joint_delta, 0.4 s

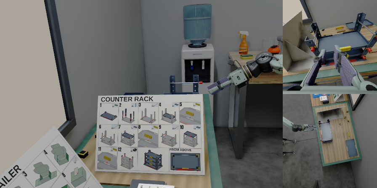R joints -63 110 85 106 121 50 -52, 907 62 226, 87 0 -49, -9 -98 -17, 24. Torso joints 616. Base. Camera 991 1218 627, 20 -92 -33, -98 -18 -7

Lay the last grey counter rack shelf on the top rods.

R502499502497500499501500 B555489500
